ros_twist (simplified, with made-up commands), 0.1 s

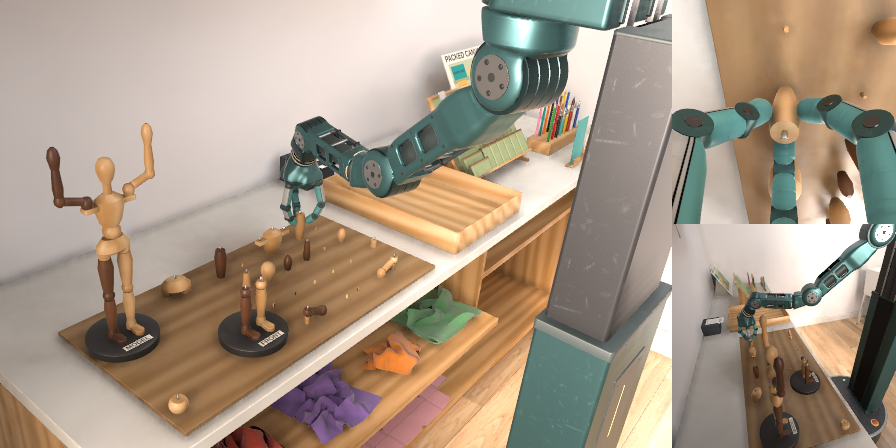R 638 -151 70, 0 0 -100, -88 47 0, 23, tips 0 -19 152, 18 10 153, -17 10 153. Base. Camera -341 872 785, 57 -68 -46, -74 -67 6

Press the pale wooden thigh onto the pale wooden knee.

twist: {linear: {x: 0.001, y: 0.000, z: 0.020}, angular: {x: 0.00, y: 0.00, z: 0.00}}
gripper: {position: 0.008}
thumb: {thumb_x: 0.000, thumb_y: 0.000, thumb_z: 0.000}
index: {index_x: -0.024, index_y: -0.022, index_z: -0.017}
middle: {middle_x: 0.044, middle_y: -0.032, middle_z: -0.018}
cmd_vel: {linear: {x: 0.000, y: 0.000}, angular: {z: 0.00}}
